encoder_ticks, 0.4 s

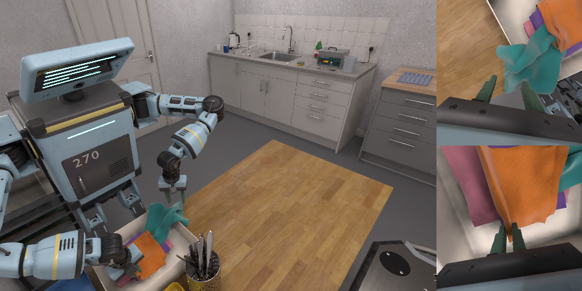R joints 86 31 -105 95 82 -59 -115, 416 -106 807, -9 20 -98, 1 98 20, 13. L joints 103 42 -116 129 72 -71 44, 319 170 898, 0 1 -100, -71 -70 0, 52. Torso joints 493. Base. Camera 993 -214 1651, -60 59 -54, 72 70 -4
3021,2404,851,3124,2979,1380,737,13,3215,2526,733,3511,2873,1244,2552,52,493,0,0,2048

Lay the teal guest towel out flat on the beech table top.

3021,2403,851,3124,2978,1380,737,10,3206,2538,718,3504,2856,1259,2487,52,493,0,0,2048
